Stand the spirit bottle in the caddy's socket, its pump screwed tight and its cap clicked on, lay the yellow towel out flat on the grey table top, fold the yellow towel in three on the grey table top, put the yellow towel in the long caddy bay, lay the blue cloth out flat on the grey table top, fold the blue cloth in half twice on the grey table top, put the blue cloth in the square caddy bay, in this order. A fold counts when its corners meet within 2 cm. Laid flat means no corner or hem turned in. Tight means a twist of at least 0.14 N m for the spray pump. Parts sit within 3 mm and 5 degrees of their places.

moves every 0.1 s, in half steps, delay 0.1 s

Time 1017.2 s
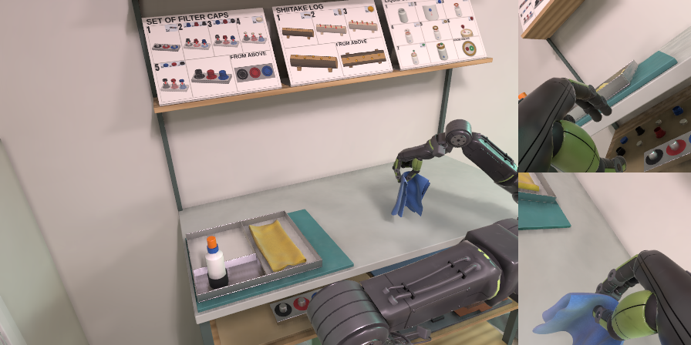C524 R611626500490599511423486563000t515542623i523555625m506555624r490543556l478542551e694628465 L539672411472571565528570434052t515487624i523420625m506419625r490460566l479461560e524595335

R500496508488492484500
R500496508486492486500e487456515
R498498507486490486500e490452515
R500498508487492487500
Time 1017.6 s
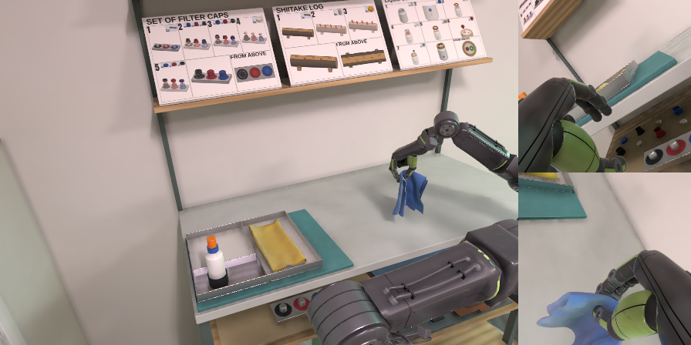C524 R611626502502600501419501558000t515542623i523555625m506555624r490543556l478542551e692618469 L539672411473571565528570434052t515487624i523420625m506419625r490460566l479461560e524595335

R500498506489492489500
R500500506490494490500
R500498503493496493500
hold
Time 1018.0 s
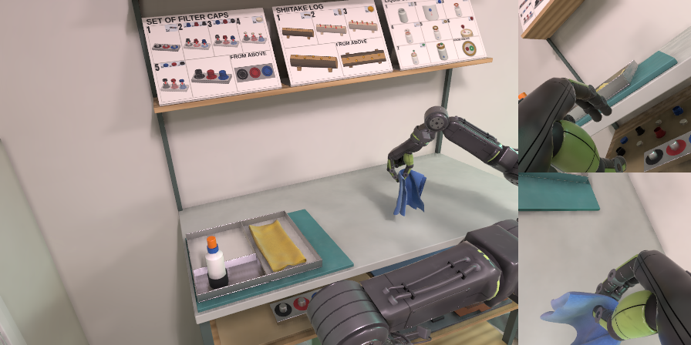C524 R610626503511599493416513553000t515542623i523555625m506555624r490543556l478542551e688612471 L539672411472571565528570434052t515487624i523420625m506419625r490460566l479461560e524595335

hold
hold
hold
hold
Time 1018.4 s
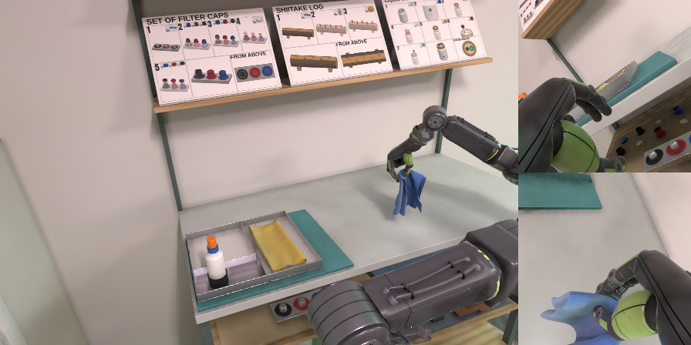C524 R611626503511599492416514553000t515542623i523555625m506555624r490543556l478542551e687611471 L539672411472571565527570434052t515487624i523420625m506419625r490460566l479461560e524595335

hold
hold
hold
hold
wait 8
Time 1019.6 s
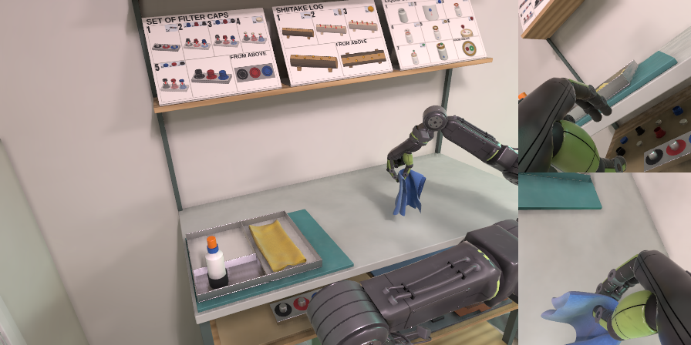C524 R610626503511599492416514553000t515542623i523555625m506555624r490543556l478542551e687611471 L539672411473571565528570434052t515487624i523420625m506419625r490460566l479461560e524595335

hold
hold
hold
hold
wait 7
